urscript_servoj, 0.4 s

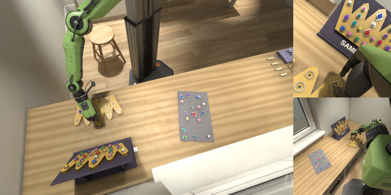R joints -43 64 50 25 82, 191 -686 62, 10 0 -100, 92 -39 9, 14, tips 15 26 124, 15 68 125, 7 43 73, -10 40 66. Torso joints 785. Base. Camera 579 -661 882, -29 30 -91, 71 71 0
servoj([-0.7508, 1.1140, 0.8654, 0.4434, 1.4257])
rq_move(217)
set_thumb([0.015, 0.026, 0.124])
set_index([0.015, 0.068, 0.125])
set_middle([0.007, 0.043, 0.073])
set_ring([-0.010, 0.040, 0.066])
set_torso([0.785])
set_base([0.000, 0.000, 0.0000])

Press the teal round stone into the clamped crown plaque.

servoj([-0.6571, 1.1026, 1.0397, 0.2585, 1.3945])
set_middle([0.007, 0.043, 0.074])
